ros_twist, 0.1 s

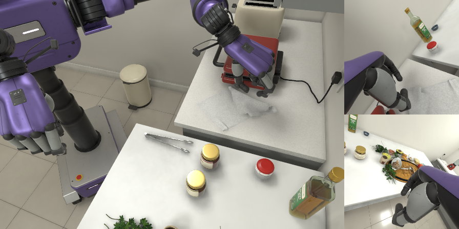R 657 84 1130, 0 0 -100, 100 0 0, 18, tips 29 51 196, 29 114 198, 11 76 130, -18 70 116, -37 68 105. L 701 828 1027, 15 18 -97, -90 -37 -21, 16, tips 29 -52 196, 29 -113 198, 11 -76 129, -17 -70 116, -37 -69 104. Camera 1203 285 1754, -59 21 -78, 42 91 -7

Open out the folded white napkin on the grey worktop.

right_twist: {linear: {x: 0.000, y: 0.000, z: 0.000}, angular: {x: 0.00, y: 0.00, z: 0.00}}
right_gripper: {position: 0.018}
right_thumb: {thumb_x: 0.000, thumb_y: 0.000, thumb_z: 0.000}
right_index: {index_x: 0.000, index_y: 0.000, index_z: 0.000}
right_middle: {middle_x: 0.000, middle_y: 0.000, middle_z: 0.000}
right_ring: {ring_x: 0.000, ring_y: 0.000, ring_z: 0.000}
right_little: {little_x: 0.000, little_y: 0.000, little_z: 0.000}
left_twist: {linear: {x: -0.074, y: -0.141, z: 0.007}, angular: {x: -0.19, y: 0.17, z: -0.57}}
left_gripper: {position: 0.016}
left_thumb: {thumb_x: 0.000, thumb_y: 0.000, thumb_z: 0.000}
left_index: {index_x: 0.000, index_y: 0.000, index_z: 0.000}
left_middle: {middle_x: 0.000, middle_y: 0.000, middle_z: 0.000}
left_ring: {ring_x: 0.000, ring_y: 0.000, ring_z: 0.000}
left_little: {little_x: 0.000, little_y: 0.000, little_z: 0.000}
